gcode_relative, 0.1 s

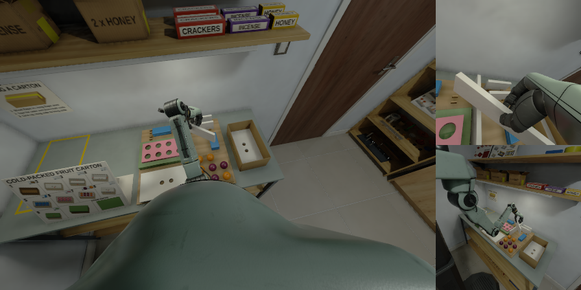R 686 21 210, -2 3 -100, 81 -59 -3, 10, tips 20 37 149, 27 67 150, 6 67 150, -16 65 146. Base. Head -12 57. Camera 98 -14 871, 53 -11 -84, -20 -98 0

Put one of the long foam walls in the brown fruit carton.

G91 G1 X-7.7 Y-19.7 Z0.0 A-0.1 B0.3 C-3.2 S0.0
